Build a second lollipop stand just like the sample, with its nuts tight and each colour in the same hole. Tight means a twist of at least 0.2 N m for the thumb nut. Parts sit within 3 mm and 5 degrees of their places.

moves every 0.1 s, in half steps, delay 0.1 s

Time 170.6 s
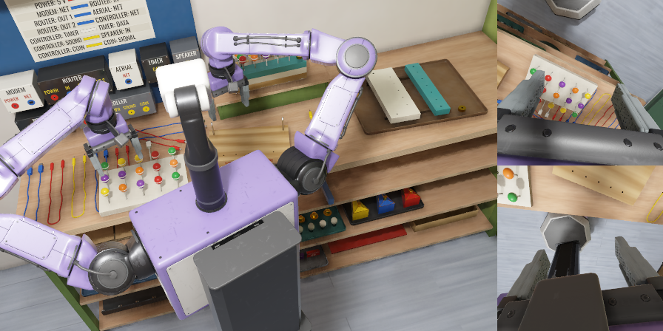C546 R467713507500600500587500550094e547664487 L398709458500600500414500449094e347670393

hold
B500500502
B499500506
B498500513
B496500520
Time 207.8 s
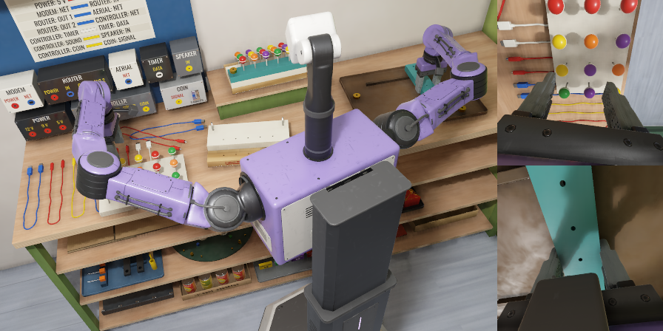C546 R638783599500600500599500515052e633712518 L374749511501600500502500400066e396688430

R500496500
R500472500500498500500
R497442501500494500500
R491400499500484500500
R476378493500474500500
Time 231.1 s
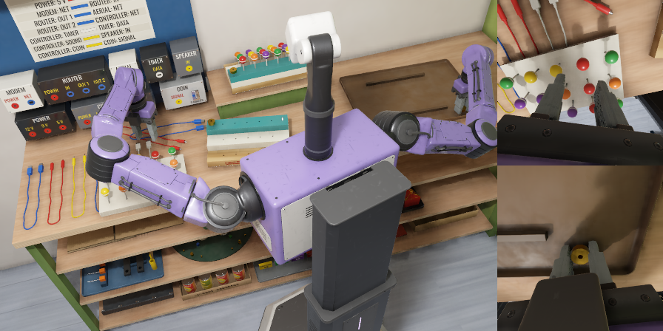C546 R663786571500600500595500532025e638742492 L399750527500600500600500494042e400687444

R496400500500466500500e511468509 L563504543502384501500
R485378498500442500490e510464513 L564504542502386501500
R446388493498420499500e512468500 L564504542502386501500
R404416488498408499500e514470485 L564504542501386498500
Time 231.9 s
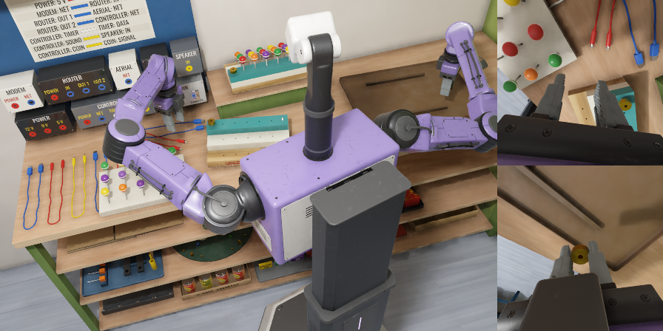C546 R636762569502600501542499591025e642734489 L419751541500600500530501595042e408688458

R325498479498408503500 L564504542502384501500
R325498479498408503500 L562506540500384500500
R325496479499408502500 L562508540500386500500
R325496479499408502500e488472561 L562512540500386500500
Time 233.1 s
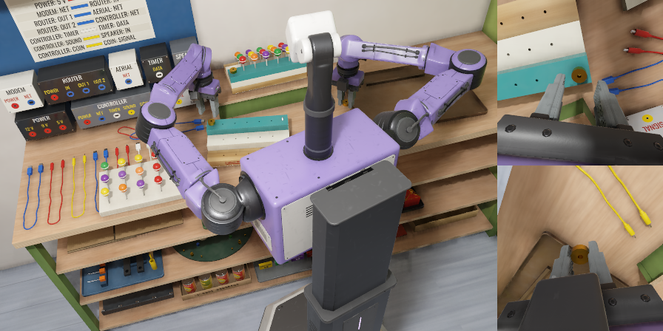C546 R547760560502600500406502535025e625698524 L442756557500600499407500538042e422693475

R327496480501408503500e360424583
R325496479500408504500e352448573
R328496479498410503500e352466561
R338500478498416503500e359486550
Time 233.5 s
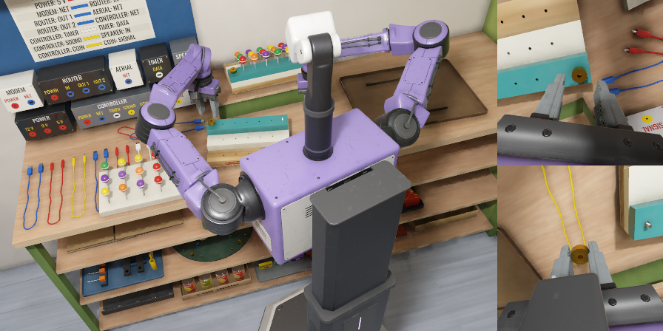C546 R522760557502600500400502490025e601687537 L442756557500600499407500538042e422693475

R371510481500432504500
R411522488500452504500
R452520494
R478512498501488503500
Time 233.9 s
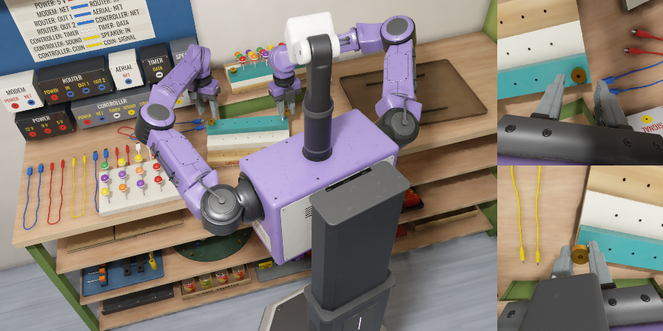C546 R504762555501600499409500459025e586687542 L442756556500600499407501538042e422693475

R493504500
hold
hold
hold
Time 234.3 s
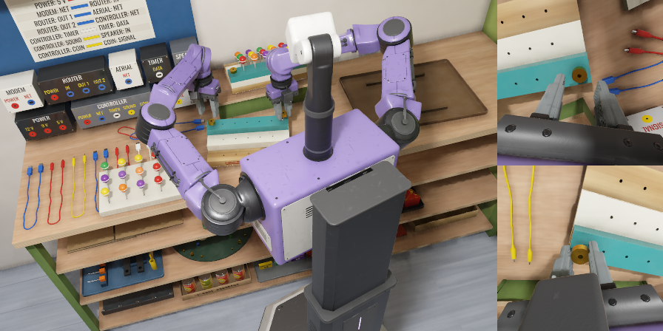C546 R504763555500600500409500458025e585688542 L442756556500600499407501538042e422693475

hold
R498502508
R496506514
R496508514
R498510508
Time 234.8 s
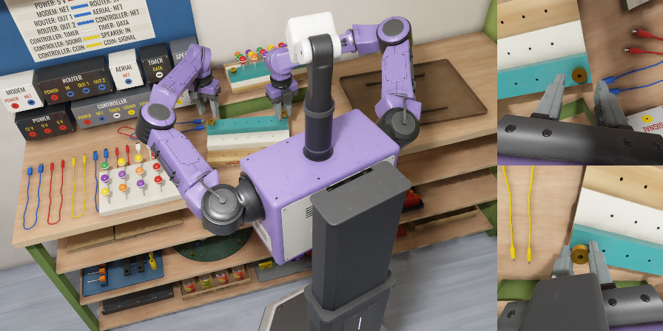C546 R503763556500600500409500458025e584688543 L442756556500600499407501538042e422693475

hold
R500504500
hold
hold
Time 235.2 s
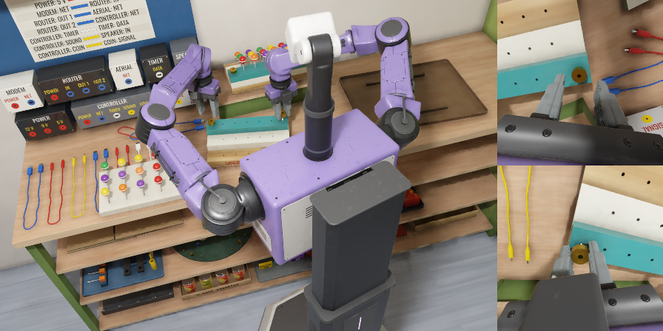C546 R503765557500600500409500458025e584689543 L442756556500600499407501538042e422693475

hold
R500500500
R498502499
R498506499
R498510499
R500514500
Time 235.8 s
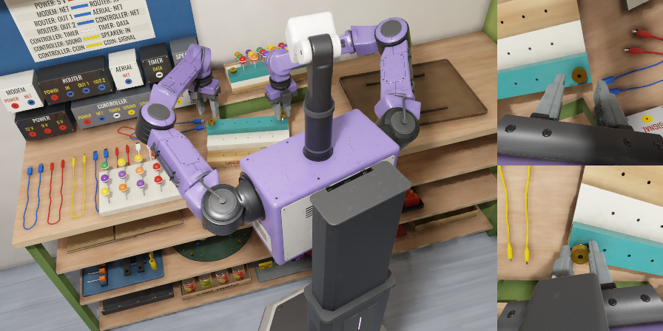C546 R503765557500600500409500458025e584689543 L442756556500600499407501538042e422693475

R500514500
R500516500
R500512500
hold
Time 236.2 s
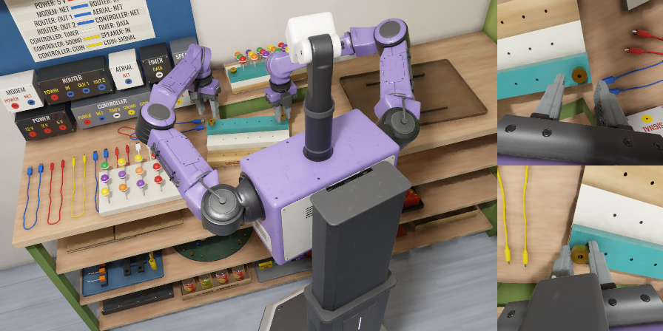C546 R503768556500600500409500458025e583690543 L442756556500600499407500538042e422693475

hold
hold
R500502500500484500514 L502508501500492500497
R500500500500468500512 L502514501500486500507
R500498500500452500500 L503520502500480500500
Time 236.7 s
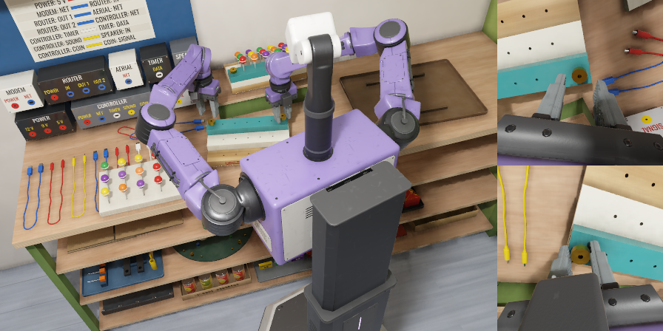C546 R503768556500600500412500452037e583690543 L442757556500600499406500535039e422694475

R501496498499438502500e509520505 L502522501500478500500
R501498498500416500500 L503522499502476501500
R501498498500392500500 L503522499502476501500
R500500500500378500500e506536509 L500522500500476500500
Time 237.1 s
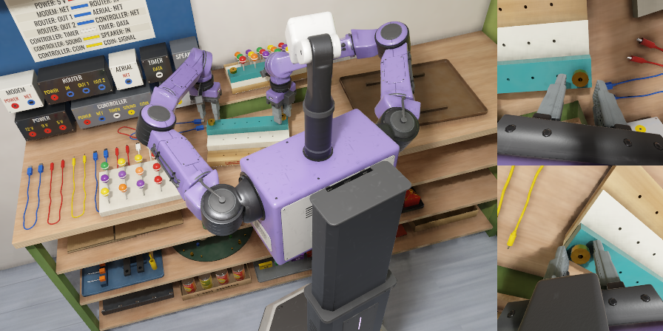C546 R503767556500600500450500414037e585694544 L443761557500600500402500520039e422695476

R500500500500374500500 L498524499500476500500
R500500500500390500500 L498524499500478500500
R500500500500412500500 L500524500500478500500
R500500500500446500500 L500522500500478500500
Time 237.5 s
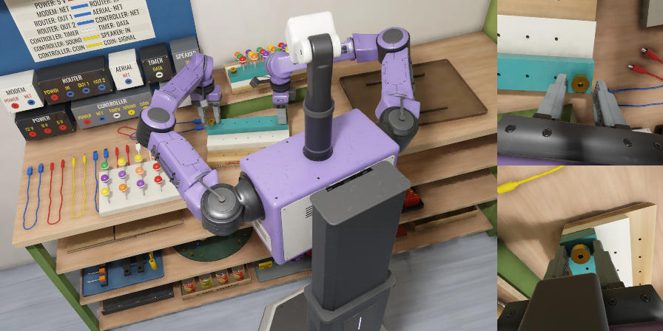C546 R503767556500600500503500400037e586699545 L442765556500600500400500509039e421697476

R500500500500472500500 L500520500500480500500
L500514500500486500500
R500500500500502500500 L500508500500496500500
R500500500500522500500 L500502500500518500500
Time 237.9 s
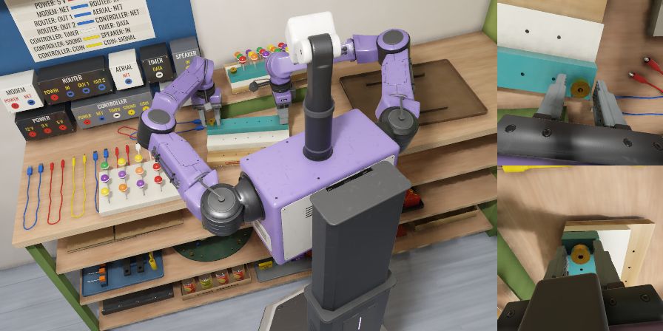C546 R503767556500600500515500401037e586699546 L442767556500600499400500500039e421699476

R500500500500546500480e498494499 L500500500500546500478
R501500498500580500500 L500498500500580500500
R500500500500608500500 L500498500500608500500
R500500500500626500500e494470494 L500500500500626500500
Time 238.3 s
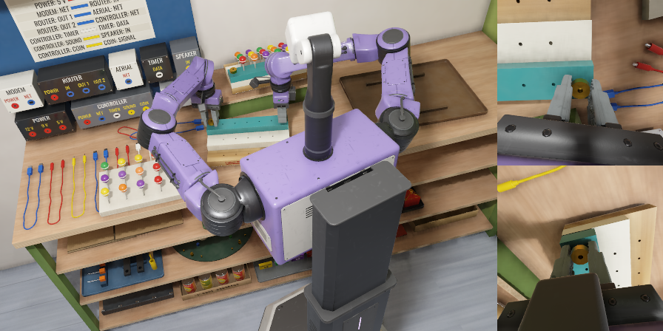C546 R503768556500600500477500403024e585697545 L442768557500600499407500537025e421699476

R500500500500632500500 L500500500500632500500
R500500500500634500500 L500500500500634500500
R500500500500636500490e489464491 L500500500500636500490
R500500500500636500500 L500500500500636500500
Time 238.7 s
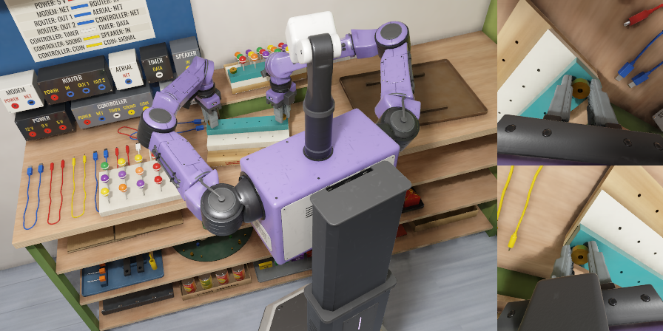C546 R503768556500600500411500455023e584691544 L443768557500600500468500595025e422698477

R500500500500636500500 L500500500500636500500
R500500500500636500500e485460486 L500500500500636500500
R500500500500636500500 L500500500500636500500
R500500500500636500500 L500500500500636500500
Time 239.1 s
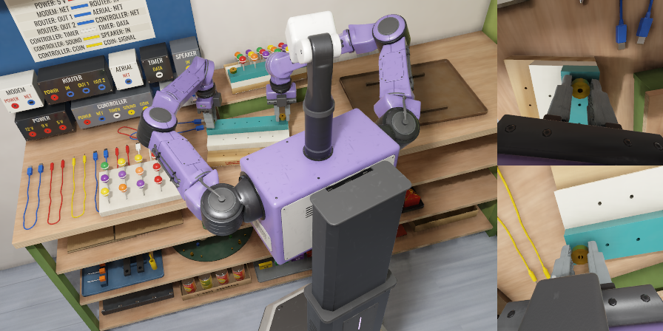C546 R503768557500600500402500521023e581684542 L443768557499600500535500594025e422697476

R500500500500636500500e478458482 L500500500500636500500
R500500500501636498500 L500498500500636500500
R500500500498636499500 L502498501500636500500
R500500500500634500500e471458475 L501498503500636500500
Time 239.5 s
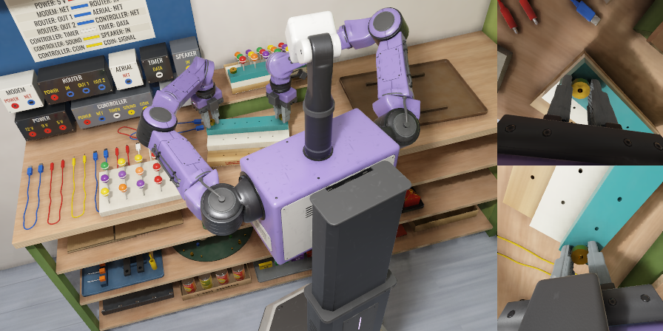C546 R504768557500600500454500589023e577677538 L443768556500600500594500533025e422697476

R500500500500634500500 L501498503500636500500
R500500500500636500500 L502498501500636500500
R500500500498636499500e461458469 L502498501500636500500
R500500500498636499500 L502500501500636500500
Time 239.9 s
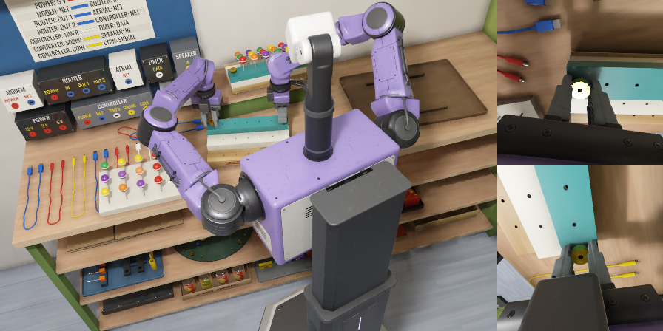C546 R504768557500600500521500598023e572669533 L443768556500600500594500466025e422697476

R500500500500636500500e458462465 L502500501500636500500
R500500500500636500500 L502500501498636499500
R500500500500636500500 L502500501498636499500
R500500500498634499500 L502500501498636499500
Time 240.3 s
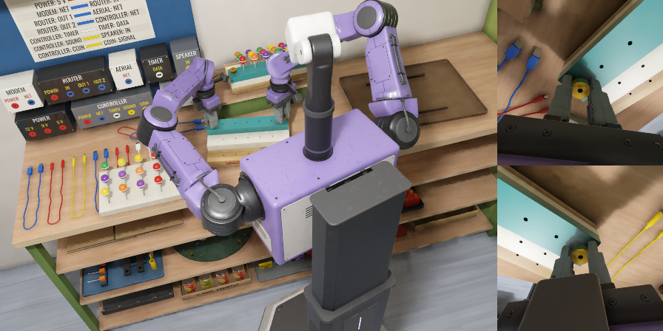C546 R504768556500600500584500555023e564663527 L443768556500600500542500409025e422696477

R500500500498634499500e449472457 L502500501500636500500
R500500500500634500500 L502500501500636500500
R500500500501636498500 L502500501498636499500
R500500500501636498500e447484456 L502500501498636499500
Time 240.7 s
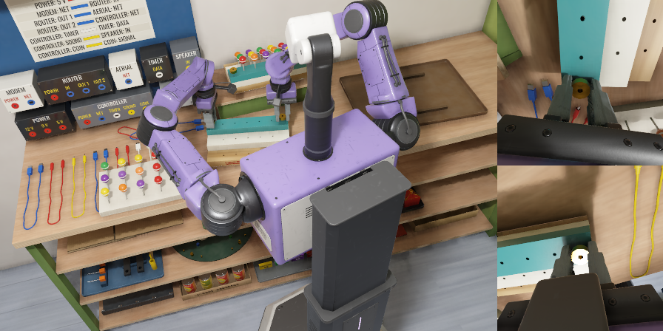C546 R504768556500600500596500470023e555658519 L442768556500600500457500410025e422696476

R500500500501632498500 L502500501498632499500
R500500500500612500500 L502500501500614500500
R500500500500588500500 L502500501500590500500
R500500500500556500500 L502500501500556500500
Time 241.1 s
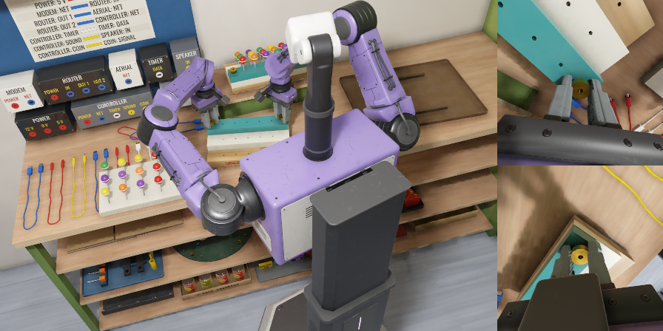C546 R504768556500600500564500423023e548656513 L442768556500600500415500448025e422696477

hold
hold
hold
hold
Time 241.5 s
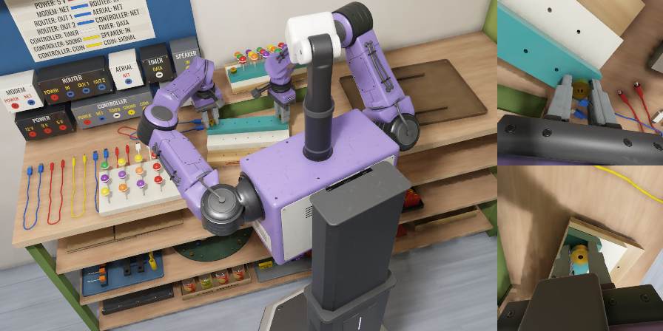C546 R504768556500600500554500416023e547656512 L442768556500600500409500459025e423696477

R500500500500476500514 L500500500500484500515
R500500500500450500500 L500500500500468500512
R500500500500414500500 L500500500500450500500
R500500500500386500500e546510540 L498500499500434500500
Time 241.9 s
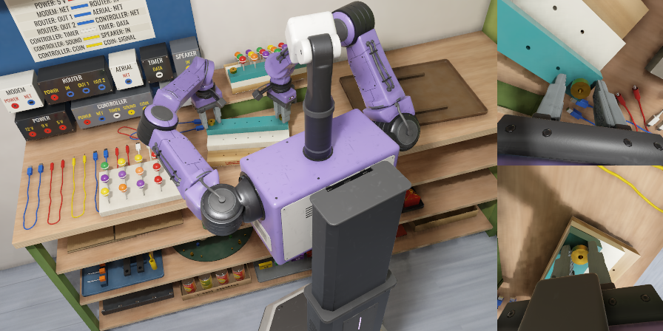C546 R504768556500600500572500431023e549656514 L442768556500600500416500446037e423696477

R500500500500368500500 L498500499500410500500
R500500500500362500500 L500500500500386500500
R502500501500360500500e556524551 L500500500500370500500
R500500500500358500500 L500500500500362500500
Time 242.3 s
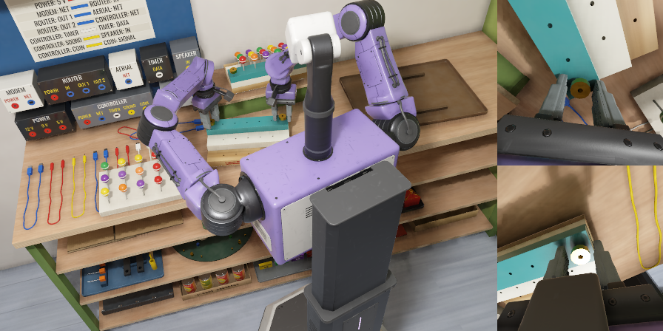C546 R504768556500600500599500511037e558659521 L442768556500600500469500405037e422696477

R500500500500358500500 L500498500500360500500
R500500500500358500500e553538547 L500498500500360500500
R500500500500358500500 L501498498500360500500
R502500501500358500500 L501500498502360501500
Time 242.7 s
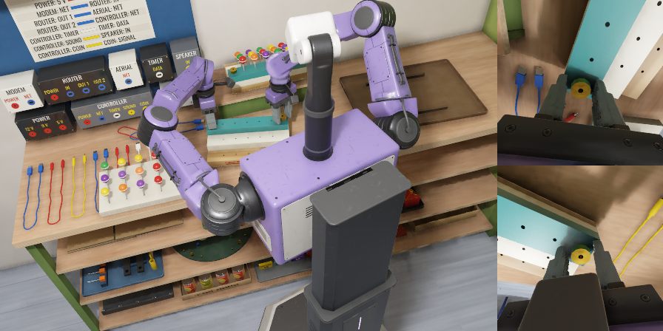C546 R504768556500600500567500574037e567665529 L443768556500600500538499408037e422697477

R500500500500358500500e548546541 L500500500502360501500
R500500500500358500500 L500500500502360501500
R500500500500358500500 L500500500500360500500
R500500500499360502500 L500500500500360500500
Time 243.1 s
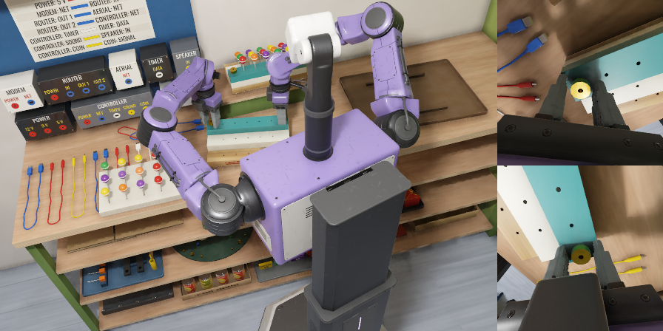C546 R504768557500600500491500600037e574672535 L443768556500600500593500464037e422697476

R500500500499360502500e534550528 L500500500500360500500
R500500500500358500500 L500500500500360500500
R502500501500358500500 L500500500500360500500
R500500500500358500500e524548522 L500500500500360500500
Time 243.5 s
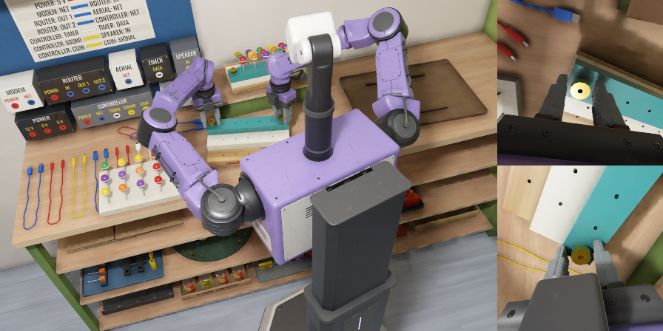C546 R504768557500600500421500562037e579680540 L443768556500600500591500542037e422698476

R500500500500358500500 L500500500500360500500
R500500500499358502500 L501500498500360500500
R500500500499358502500e521546515 L501500498500360500500
R500500500499362502500 L501500498500360500500e502496501
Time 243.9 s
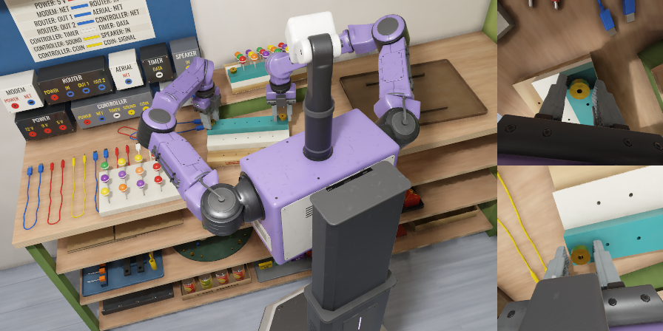C546 R503768556500600499403500475037e582688543 L443768557500600500523500597037e421698476

R500500500500380500500 L500500500500360500500
R502500501502406501500 L500500500500360500500
R502500501500442500500 L498500499500360500500
R500500500500472500500 L498500499500360500500
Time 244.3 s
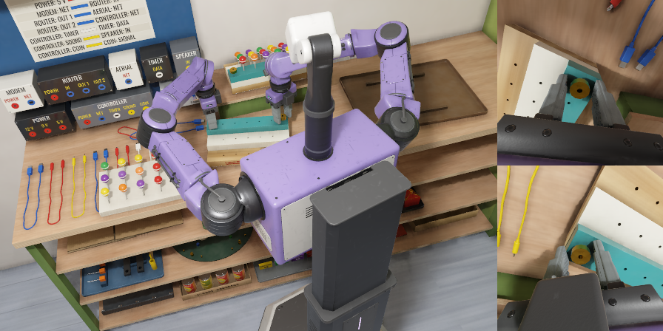C546 R503768556500600500426500432037e584693544 L443768557500600500454500589037e421698476

L500500500500360500500
L500500500500362500500
L500500500500382500500
R501500498500504500500 L500498500500410500500
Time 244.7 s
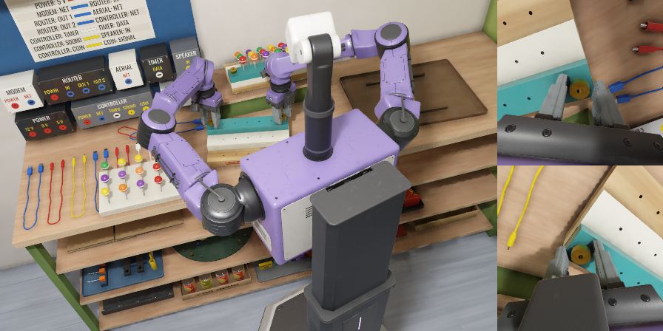C546 R503768556500600500429500429037e584693544 L442768557500600500403500525037e421699476

R501500498500522500500 L500498500500464500500
R501500498500546500480 L500498500500518500480
R500500500500580500500e496482495 L500500500500570500500
R500500500500608500500 L500500500500606500500
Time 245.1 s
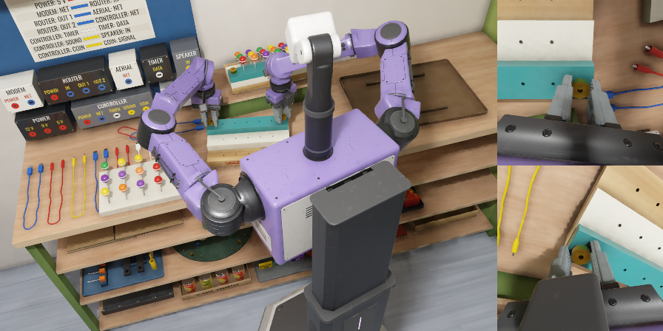C546 R503768556500600500416500446024e584691544 L442768557500600500404500528024e421699476

R500500500500626500500 L500500500500624500500
R500500500500632500500e487462487 L500500500500632500500
R500500500500634500500 L500500500500634500490
R500500500501636498490 L500500500500636500500
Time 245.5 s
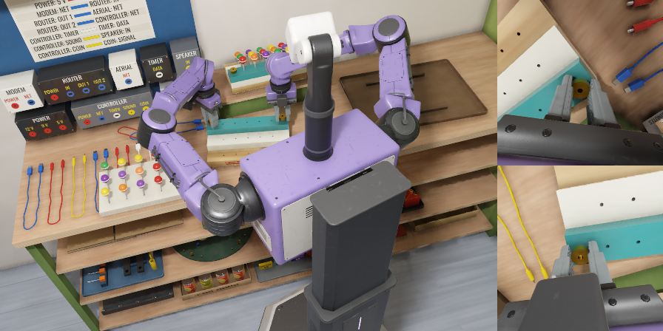C546 R503768557500600499401500517024e582685542 L443768557500600500447500585024e421698476

R500500500501636498500e478458482 L500500500500636500500
R500500500501636498500 L500500500500636500500
R500500500500636500500 L500500500500636500500
R500500500500636500500e472456476 L500500500500636500500
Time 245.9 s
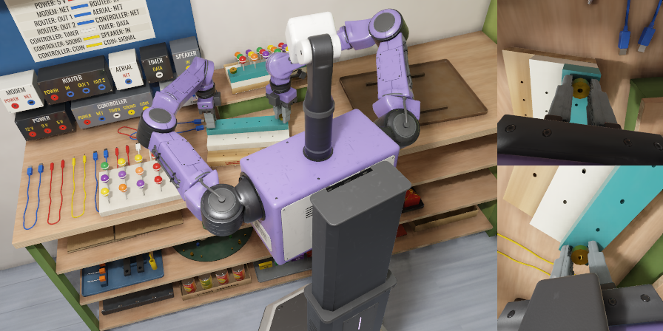C546 R504768557500600500442500582024e578678538 L443768557500600500523500597024e422698476

R500500500500636500500 L499500502500636500500
R501500498498636499500 L499502502500636500500
R501500498498636499500e464456471 L497502501500636500500
R501500498498634499500 L497502501500636500500
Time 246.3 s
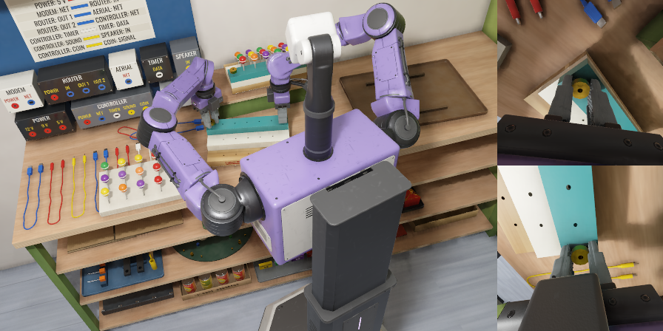C546 R504768557500600500517500599024e572670534 L443768556500600500585500553024e422697476

R501500498498634499500 L497502501500636500500
R501500498499634497500e456462461 L499502502500636500500
R501500498499636497500 L499502502500636500500
R501500498501636498500 L499502502500636500500
